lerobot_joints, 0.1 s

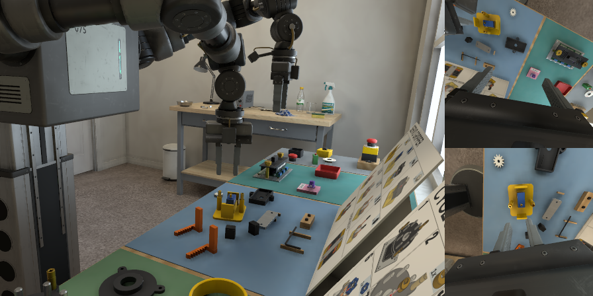R joints 101 -11 -108 91 -70 11 -94, 444 68 126, 0 0 -100, 96 28 0, 30. L joints 117 31 -108 97 -83 22 153, 540 249 277, 0 0 -100, 2 100 0, 105. Torso joints 741. Base. Camera 654 -676 361, -28 93 -23, 95 30 4
{"right_j1.pos": 101.1, "right_j2.pos": -11.3, "right_j3.pos": -108.3, "right_j4.pos": 90.7, "right_j5.pos": -69.6, "right_j6.pos": 10.6, "right_j7.pos": -94.3, "right_grip.pos": 27, "left_j1.pos": 117.0, "left_j2.pos": 30.6, "left_j3.pos": -108.1, "left_j4.pos": 97.3, "left_j5.pos": -83.4, "left_j6.pos": 22.4, "left_j7.pos": 153.5, "left_grip.pos": 95, "t1.pos": 740.9, "forward.pos": 0.0, "left.pos": 0.0, "turn_left.pos": 0.0}

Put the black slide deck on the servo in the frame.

{"right_j1.pos": 102.6, "right_j2.pos": -6.0, "right_j3.pos": -108.7, "right_j4.pos": 98.4, "right_j5.pos": -68.4, "right_j6.pos": 9.6, "right_j7.pos": -101.5, "right_grip.pos": 27, "left_j1.pos": 117.4, "left_j2.pos": 30.3, "left_j3.pos": -111.4, "left_j4.pos": 99.3, "left_j5.pos": -79.4, "left_j6.pos": 22.0, "left_j7.pos": 148.9, "left_grip.pos": 88, "t1.pos": 740.5, "forward.pos": 0.1, "left.pos": 0.0, "turn_left.pos": 0.0}
